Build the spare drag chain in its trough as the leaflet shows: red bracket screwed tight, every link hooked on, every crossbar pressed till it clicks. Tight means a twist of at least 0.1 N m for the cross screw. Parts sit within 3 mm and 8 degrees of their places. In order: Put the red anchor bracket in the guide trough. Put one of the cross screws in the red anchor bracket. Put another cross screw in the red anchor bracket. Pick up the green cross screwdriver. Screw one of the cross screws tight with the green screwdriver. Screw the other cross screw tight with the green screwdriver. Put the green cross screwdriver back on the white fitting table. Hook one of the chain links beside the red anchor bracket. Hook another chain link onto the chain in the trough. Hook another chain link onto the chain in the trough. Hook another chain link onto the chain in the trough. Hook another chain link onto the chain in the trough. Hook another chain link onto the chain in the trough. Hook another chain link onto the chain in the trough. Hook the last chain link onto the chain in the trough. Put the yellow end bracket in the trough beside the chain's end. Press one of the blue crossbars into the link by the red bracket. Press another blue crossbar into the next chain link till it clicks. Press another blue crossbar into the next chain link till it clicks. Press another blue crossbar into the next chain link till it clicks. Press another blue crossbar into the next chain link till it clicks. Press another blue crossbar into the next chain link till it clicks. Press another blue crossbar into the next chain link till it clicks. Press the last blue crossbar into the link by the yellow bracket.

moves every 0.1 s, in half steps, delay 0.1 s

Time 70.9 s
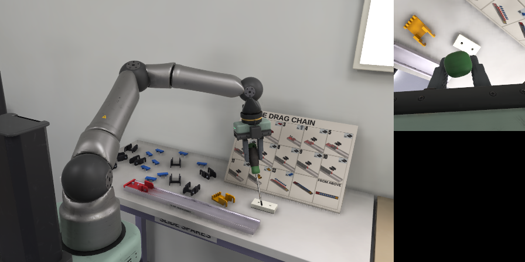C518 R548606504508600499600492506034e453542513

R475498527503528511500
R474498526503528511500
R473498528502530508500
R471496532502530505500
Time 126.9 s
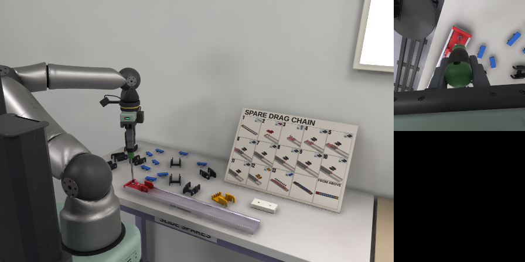C518 R446605524499600500511500599032e367544479

R499506502498558499500
R501506503497556501500
R498506499500556500500
R500508500500558500500
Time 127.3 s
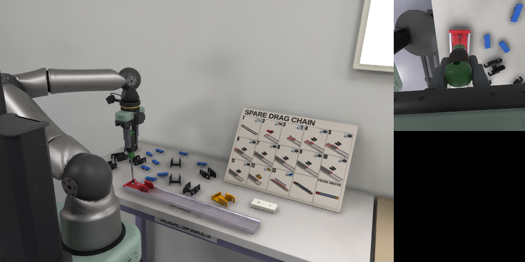C518 R446605524499600500551501586032e366550482

R498506499500558500500
R498506499500558500500
R498506499500558500500
R502508501499558502500
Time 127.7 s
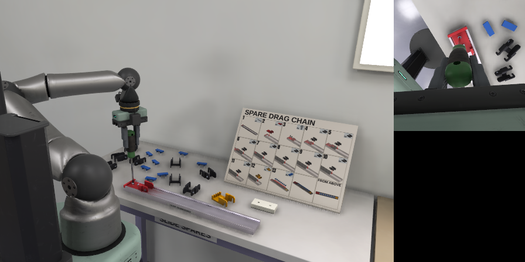C518 R446605524499600501583500556032e365556484

R502506501499556502500
R498506499500556500500
R498506499500558500500
R500508500499558502500
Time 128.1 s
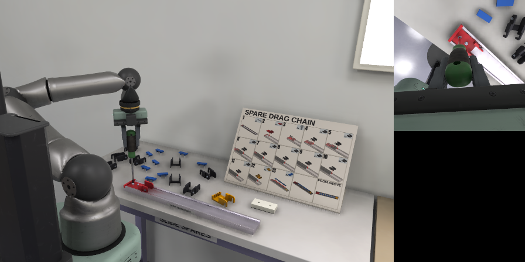C518 R446605523499600501599501516032e364561487

R500506500499558502500
R496506503498558499500
R497506501498556499500
R502506501499556502500
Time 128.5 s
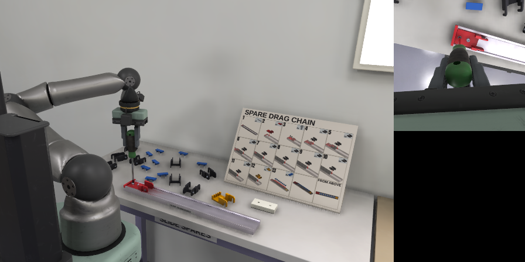C518 R445605524500600501595501468032e364566489

R501508498501558503500
R498502499500542500500
R497496501
R502496501499498502500
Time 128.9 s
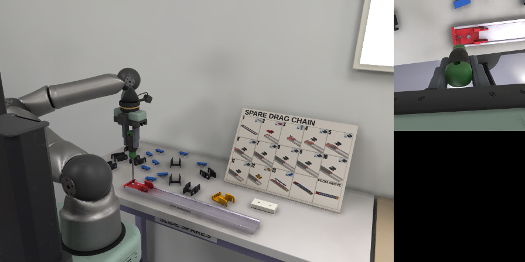C518 R445604524500600501585501447032e365569490

R502498501499492502500
R500498500500492500500
R498496499
R498496499
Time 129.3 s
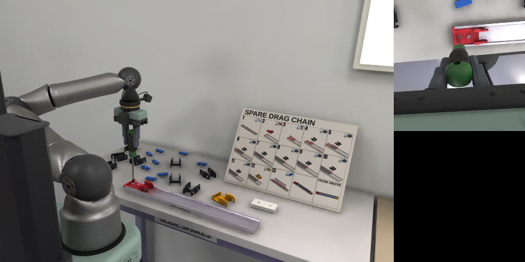C518 R445604524499600501587501451032e365567490

R500496500
R500496500
hold
hold
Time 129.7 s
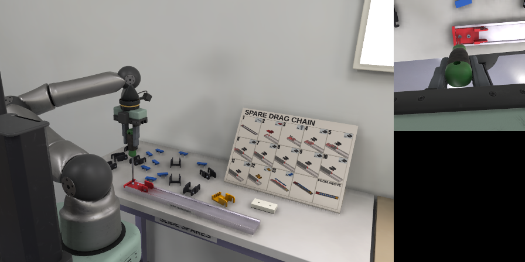C518 R445603524499600501587501451032e365567490

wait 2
Re500490496
hold
R500498500500494500500e500476488
R500500500500462500500e499452477
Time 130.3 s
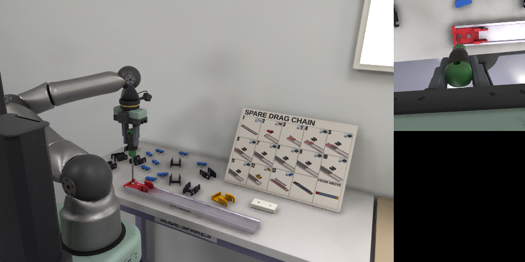C518 R445603524499600501588501452032e365564489

R500500500500428500500
R499498502500414500500
R498498499501412498500
R497498498501412498500e505458475
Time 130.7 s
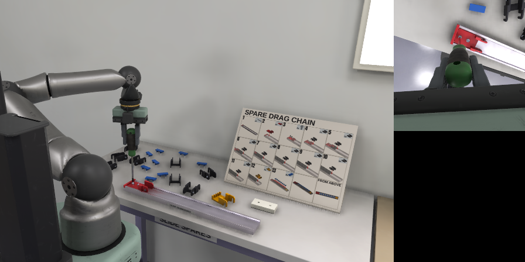C518 R446603524499600500599501511032e366552483

R500500500500412500500
R502500501500412500500
R501498498500412500500
R500498500500410500500e516456475
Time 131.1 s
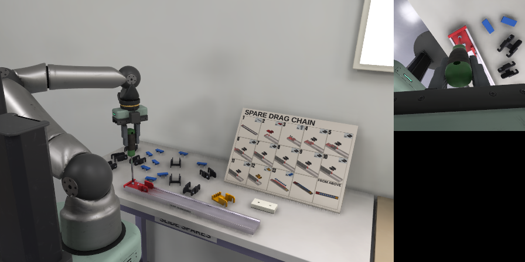C518 R446603524499600499570501571032e368541477

R502500501500410500500
R500500500500412500500
R501498498502412501500
R501500498502412501500e525454473
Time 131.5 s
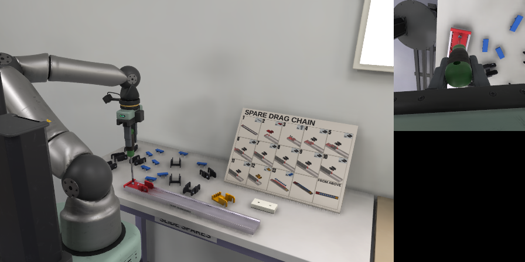C518 R446603524499600499500501600032e374531472

R498500499501412498500e516468479
R498500499501412498500
R500498500500412500500
R500498500500412500500
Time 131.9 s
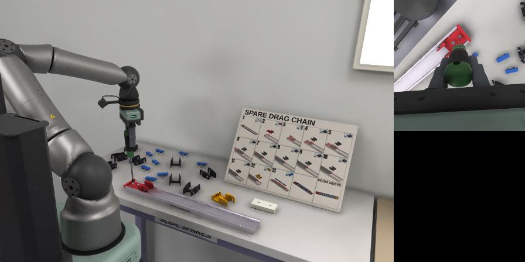C518 R446603524500600499444501583032e380522466

R499500502500412500500
R500500500500410500500
R502498501500410500500
R498498499500412500500
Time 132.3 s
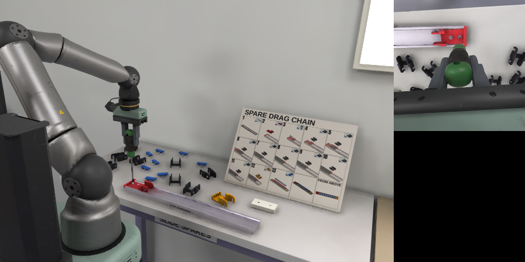C518 R445603524501600499402501521032e390511460

R499500497502412501500
R501500498502412501500e546472480
R501498503500412500500e517492494
R499500502500412500500e503500499
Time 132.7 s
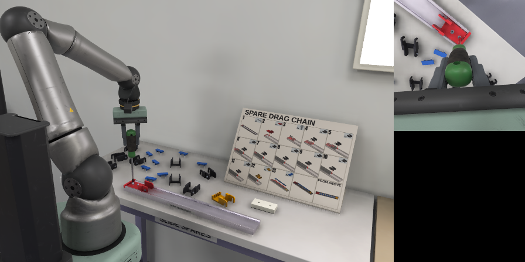C518 R445603524501600500407501462032e399505456

R500500500500412500500e501498498
R501500498500412500500e505496498
R500500500500418500500e497500501
R500500500500450500500
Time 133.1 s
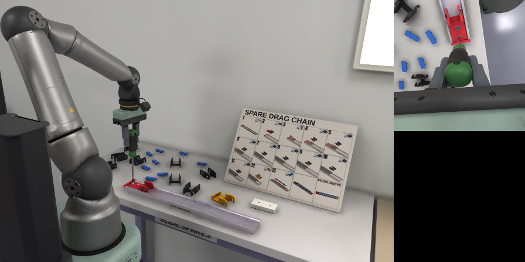C518 R445603524500600501450501413032e400505456

Re496502500
R500498500500498500500
hold
hold
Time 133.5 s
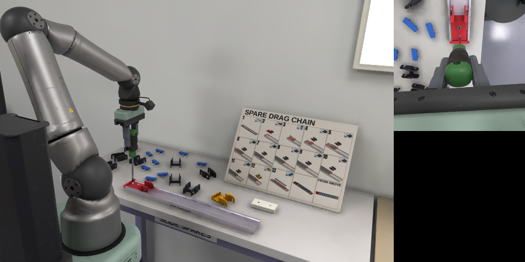C518 R445603524500600501457501410032e399506456

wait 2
R502500501
hold
R502500501
hold
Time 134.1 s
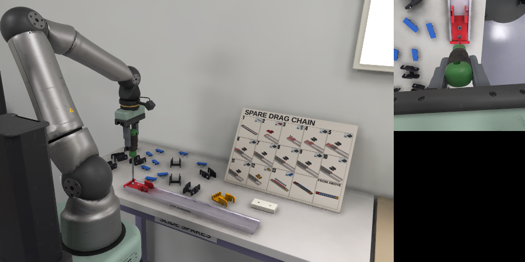C518 R445603524500600501457501410032e399506457

hold
R500500500
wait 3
R500500500
R500502500
R500504500
R500504500
R500504500
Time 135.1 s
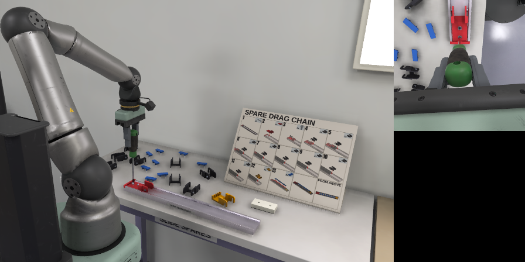C518 R445604524500600501457501410032e399506457

R500504500
R500504500
hold
R500504500
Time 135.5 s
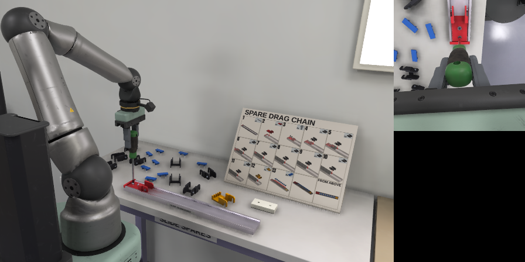C518 R445605524500600501457501410032e399506457

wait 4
R500504500
R500506500
hold
R500506500500512500500
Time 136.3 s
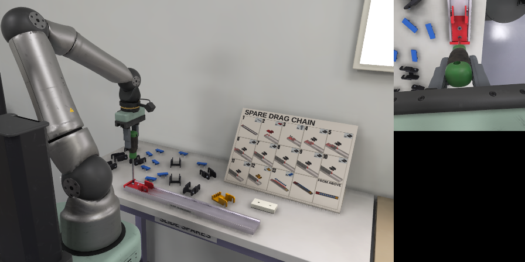C518 R445605524500600501455501410032e400506457

R500506500500534500500
R500506500500552500500
R500506500500558500500
R496506503499558497500
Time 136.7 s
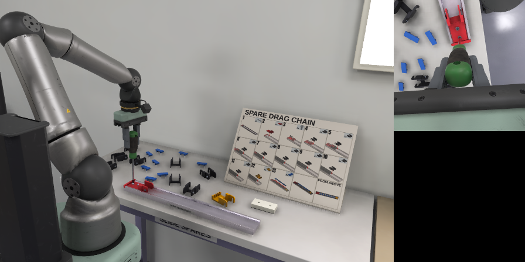C518 R446605524500600501429501429032e394509460

R496506503499558497500
R500506500500556500500
R501506498502556501500
R500506500500558500500
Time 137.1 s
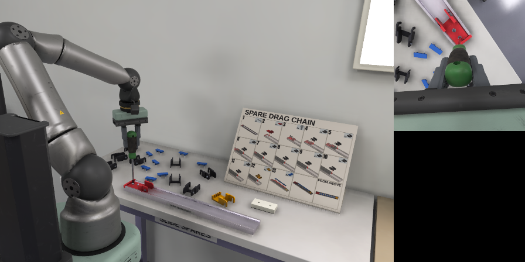C518 R446605524500600500406500465032e386515463

R499506502498558499500
R500506500500558500500
R498506499501558498500
R498506499501556498500
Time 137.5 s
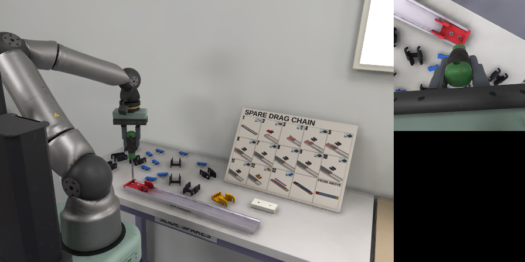C518 R446605524501600500401501514032e380522467

R500506500500556500500
R500506500500558500500
R499506502498558499500
R499506502498558499500
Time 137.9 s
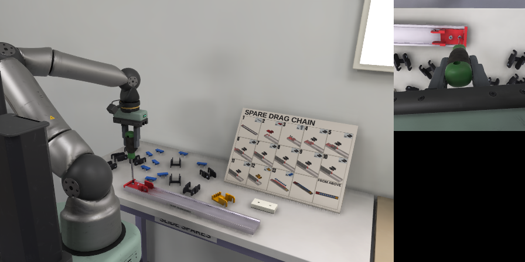C518 R446605524500600499413501550032e375529470

R500506500500558500500
R500506500500556500500
R500506500500556500500
R500506500500558500500
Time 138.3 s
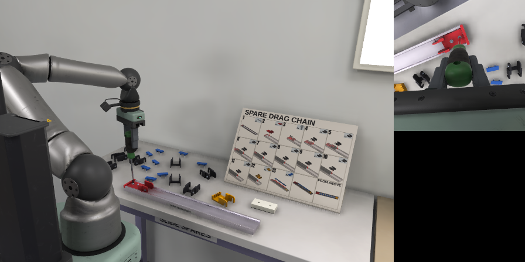C518 R446605524500600499442501581032e371535474

R500506500500558500500
R500506500500558500500
R500508500500558500500
R500506500500558500500
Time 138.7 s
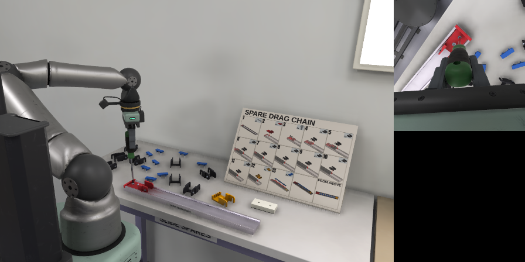C518 R446605524499600499482500598032e369541477

R499506502498558499500
R499506502498556499500
R497506498501556498500
R497506498501558498500
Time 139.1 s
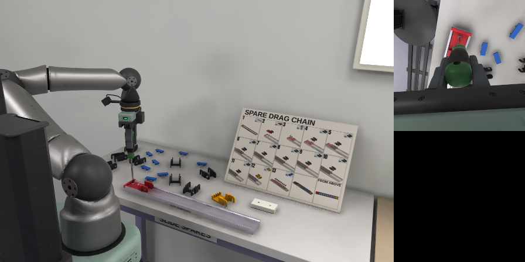C518 R446605524499600500525501597032e367547480

R498506499500558500500
R502506501499558502500
R502506501499558502500
R499506502498558499500
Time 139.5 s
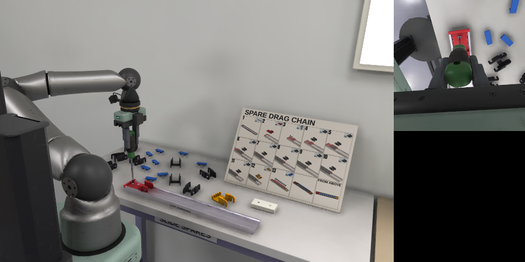C518 R446605524499600500564501577032e366553483

R499506502498558499500
R498508499500556500500
R500506500500556500500
R498506499500558500500
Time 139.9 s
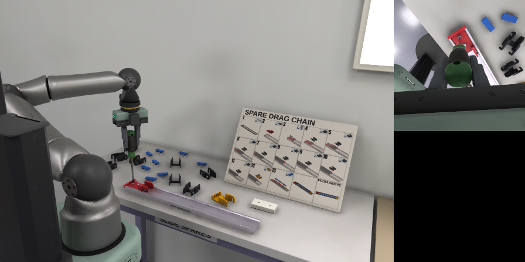C518 R446605524499600500592501539032e365558486

R498506499500558500500
R498506499500558500500
R502506501499558502500
R502506501499556502500
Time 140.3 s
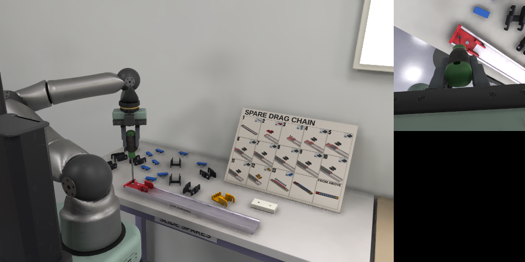C518 R446605523499600501600501501032e365563488

R498508499500556500500
R497506501498558499500
R501506503497558501500
R502502501499542502500
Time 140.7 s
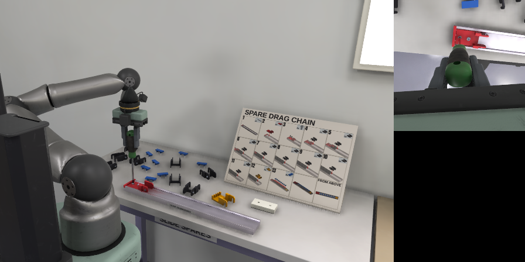C518 R446605524499600501591501459032e365568490

R500498500500516500500
R500496500500498500500
R500496500500492500500
R500498500500492500500
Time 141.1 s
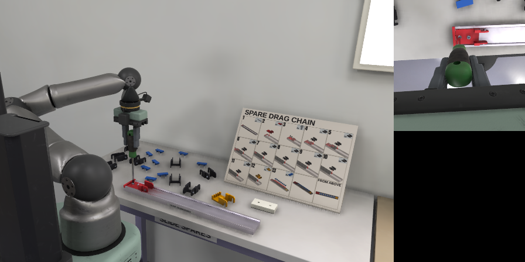C518 R446604524499600501590501456032e365568490

R498498499
R500496500
R500494500
hold
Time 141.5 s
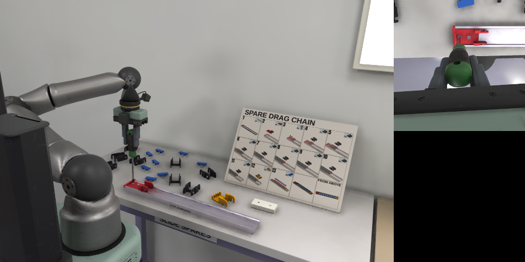C518 R446604524499600501590501457032e365567490

hold
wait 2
Re499492497
hold
Re499488493
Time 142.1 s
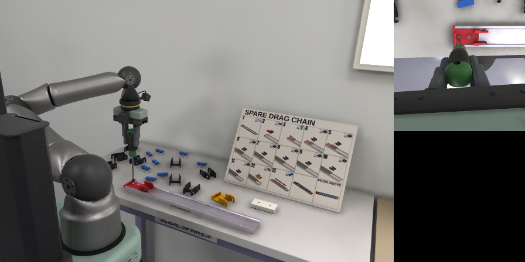C518 R446603524499600501590501457032e365566490

R502500501500480500500e499464481
R500498500500444500500
R497498498501418498500
R497500501501412498500
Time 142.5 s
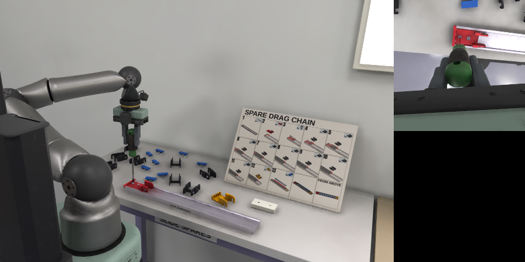C518 R446604524499600500599501484032e365557485

R502498501500412500500
R502498501500412500500
R501500498500412500500e508456477
R500500500500412500500
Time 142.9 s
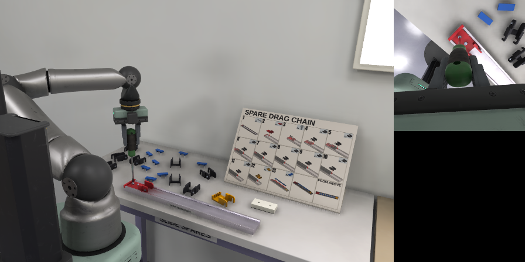C518 R446603524499600500587501550032e367546480

R502500501500412500500
R498498499501410498500
R499498497503410499500e517454473
R500500500500412500500
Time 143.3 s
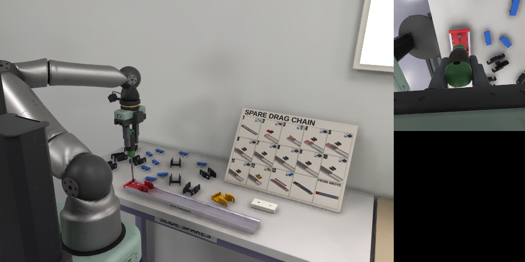C518 R446603524499600499535501594032e371535474

R502500501500412500500
R502498501500412500500e524462477
R500498500500412500500
R499500502500412500500e528460475
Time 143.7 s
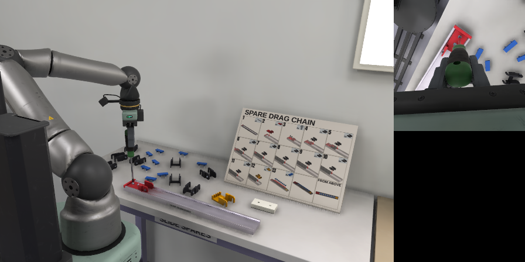C518 R446604524500600499469501595032e377526469

R501498498502412501500
R501500498502412501500
R498500499501412498500
R498498499501412498500
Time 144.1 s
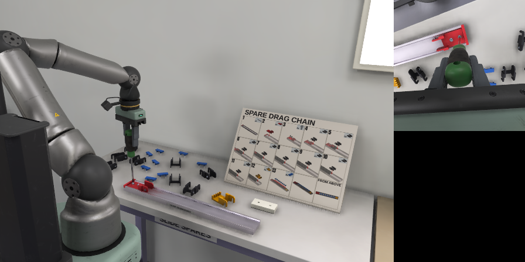C518 R446604524500600499416500554032e386516463

R499498502500412500500
R501500503500412500500
R499500502500412500500
R498500499500412500500e535478487
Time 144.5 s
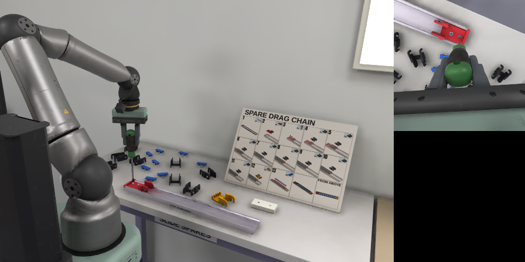C518 R445604525501600500401501489032e398506457

R500500500500412500500e511492497
R500500500500412500500e504498500
R500498500500412500500e505498498
R500498500500412500500e505498498
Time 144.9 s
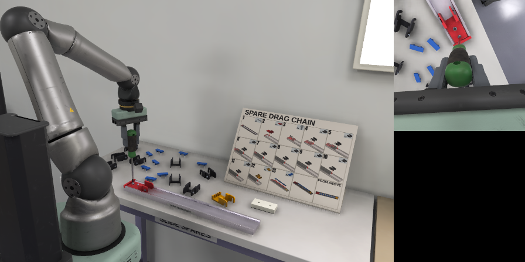C518 R445604524501600501436501423032e400505456

R499500502500432500500e507496499
R500500500500468500500
hold
hold
